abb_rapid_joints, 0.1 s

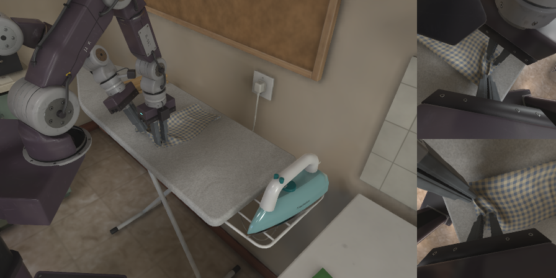R joints 33 40 123 -1 15 -78, 334 -369 895, 3 -2 -100, 72 -70 4, 18. L joints -47 68 60 39 43 -90, 367 -302 914, -13 -48 -86, -95 32 -3, 2. Torso joints 722. Camera -498 -547 1554, 79 2 -62, 4 -100 2
T_ROB_R: MoveAbsJ [33.1,39.9,122.7,-0.9,15.0,-78.2], vmax, fine, tool0;
T_ROB_R: g_MoveTo 17.7;
T_ROB_L: MoveAbsJ [-46.7,67.5,59.9,39.2,42.7,-89.6], vmax, fine, tool0;
T_ROB_L: g_MoveTo 1.8;
Set_torso [722.2];

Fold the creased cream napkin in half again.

T_ROB_R: MoveAbsJ [33.4,39.3,124.6,0.4,13.3,-79.6], vmax, fine, tool0;
T_ROB_R: g_MoveTo 33.7;
T_ROB_L: MoveAbsJ [-46.7,67.5,60.0,39.2,42.7,-89.6], vmax, fine, tool0;
T_ROB_L: g_MoveTo 2.9;
